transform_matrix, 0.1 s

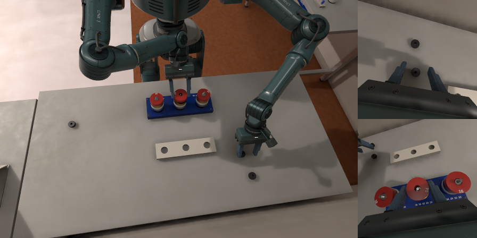R 339 1 120, 64 1 -77, 0 -100 -1, 55. L 600 235 62, 50 -1 -86, 0 -100 1, 56. Base. Camera 729 -79 787, -39 8 -92, 13 99 3
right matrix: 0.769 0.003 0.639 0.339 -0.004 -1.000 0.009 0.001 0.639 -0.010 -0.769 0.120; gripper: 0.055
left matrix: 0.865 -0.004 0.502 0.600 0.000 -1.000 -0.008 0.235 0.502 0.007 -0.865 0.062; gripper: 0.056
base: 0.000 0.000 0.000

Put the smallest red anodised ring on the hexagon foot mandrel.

right matrix: 0.769 0.003 0.640 0.339 -0.005 -1.000 0.010 0.001 0.640 -0.010 -0.768 0.119; gripper: 0.044
left matrix: 0.865 -0.004 0.502 0.601 0.000 -1.000 -0.008 0.235 0.502 0.007 -0.865 0.062
